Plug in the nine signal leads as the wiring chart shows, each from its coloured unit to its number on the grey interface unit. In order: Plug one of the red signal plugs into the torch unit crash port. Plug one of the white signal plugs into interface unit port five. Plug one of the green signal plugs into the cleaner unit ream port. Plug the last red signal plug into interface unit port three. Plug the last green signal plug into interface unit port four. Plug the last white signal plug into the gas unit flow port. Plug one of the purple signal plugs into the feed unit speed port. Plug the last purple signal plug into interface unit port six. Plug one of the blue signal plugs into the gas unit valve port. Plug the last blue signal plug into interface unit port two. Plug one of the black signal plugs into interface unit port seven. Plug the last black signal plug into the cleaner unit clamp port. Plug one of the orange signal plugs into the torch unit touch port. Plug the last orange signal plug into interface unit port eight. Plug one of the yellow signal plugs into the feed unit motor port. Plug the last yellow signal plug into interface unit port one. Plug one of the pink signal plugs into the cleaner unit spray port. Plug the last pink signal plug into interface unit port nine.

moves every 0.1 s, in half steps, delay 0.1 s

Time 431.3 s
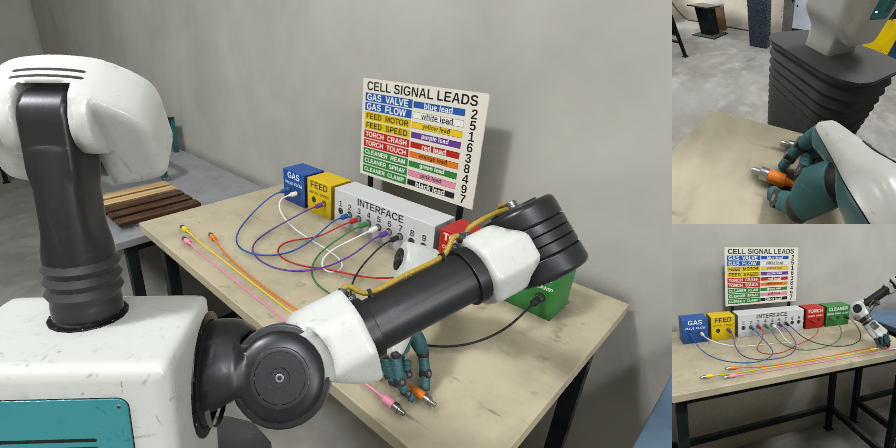C524 R532641396533587462424501435012t516528624i515565625m506544575r490540566l479539559e556558374

hold
Rt499505500i500496500
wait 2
Rt499504500i500496500
Rt499504500i500496500
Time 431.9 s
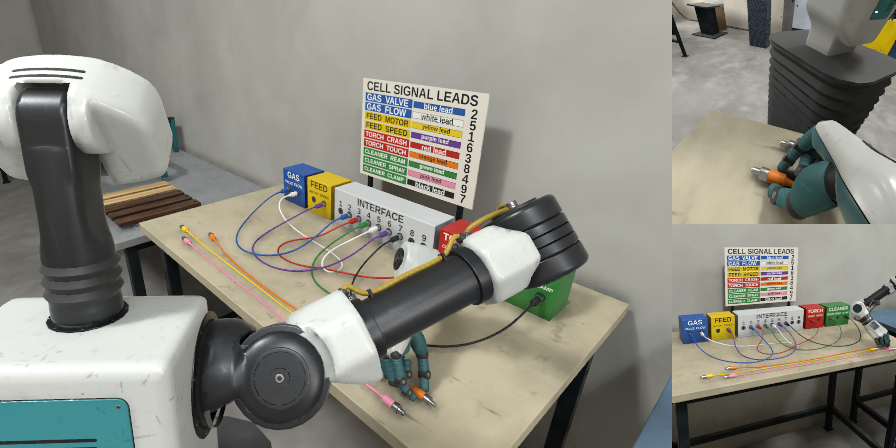C524 R532641396533587462424501435006t516532624i515561625m506544574r490540566l479539559e556558373

Rt499505500
R499498497t500505498i501496498m500500499
Rt500514495i502487495m500500497r500500497l500500498
Rt501523491i504479491l501500497
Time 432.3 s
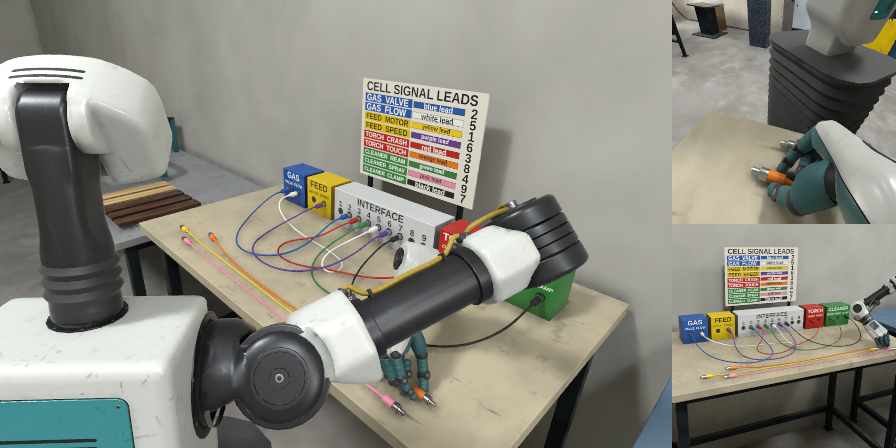C524 R532641396533587462424501435004t516533625i516560625m506544574r490540566l479539559e556558373

R499496497t501517494i503485495m500500497r500500497
Rt500510497i501492497m500500497r500500497l501501497
Rm500500497r500500497
R498494499t501509497m500500497r500500497l500500498
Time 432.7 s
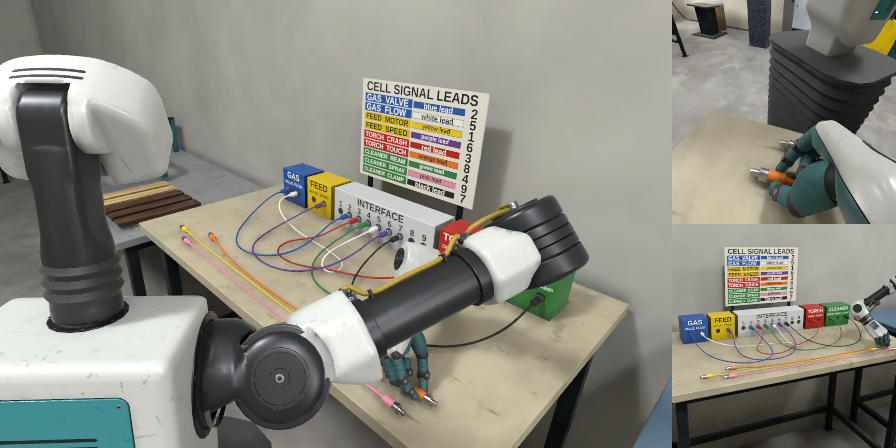C524 R533641396533587462424501435003t515534624i516559625m506544570r490540562l479540556e556558373

Ri501491497m500500497r500500497l500500498
hold
R499494497m500500497r500501497l500501498
hold
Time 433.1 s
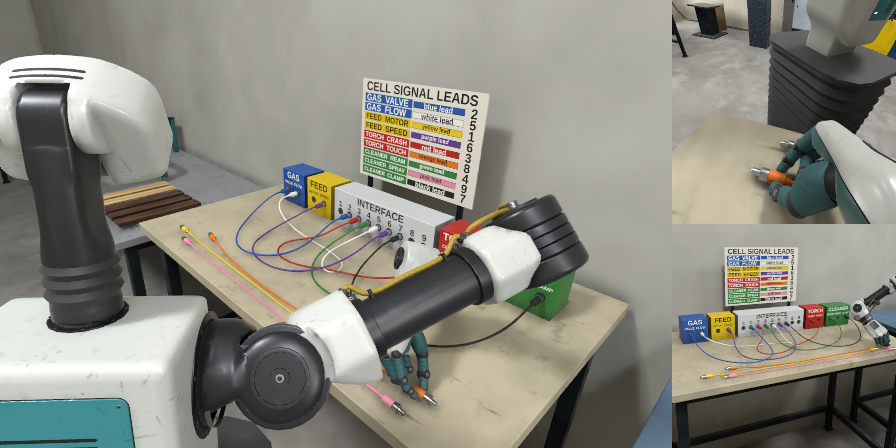C524 R533641396533587462424501435003t515534624i516559625m506544567r490540559l479540553e556558373

hold
Rm500500497r499501499l500501499
hold
hold
